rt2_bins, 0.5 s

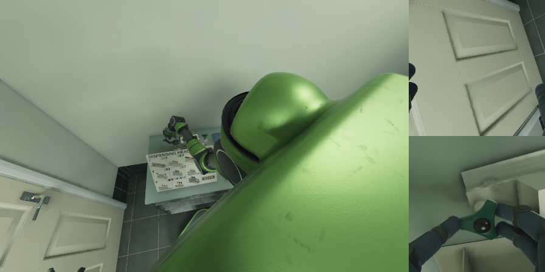R 606 -348 122, 0 0 -100, -74 -68 0, 37, tips 0 -26 145, 12 27 146, -12 28 146. L 427 422 184, 68 18 -71, -68 -18 -71, 126, tips 0 75 145, 12 -74 147, -12 -74 147. Base. Head -52 55. Camera 78 -57 994, 35 -45 -82, -79 -61 0

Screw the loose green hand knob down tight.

0 129 127 128 128 128 56 211 128 128 128 128 128 128 128 128 128 128 128 128 128 128 128 0 128 128 128 128 128 128 128 128 128 128 128 128 128 128
